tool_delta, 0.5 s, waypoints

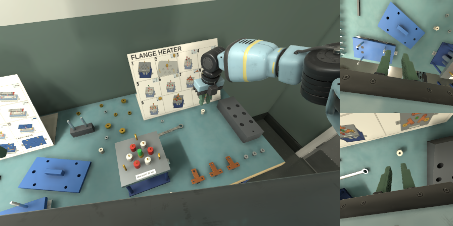R 154 513 492, 1 100 0, 94 -1 35, 21. L -431 361 169, 0 100 0, 94 0 34, 26. Base. Head -7 50. Camera 613, 0 77 64, 100 0 0

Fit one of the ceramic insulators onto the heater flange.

R508516528499501500500 L500500500500500500500 B500500500
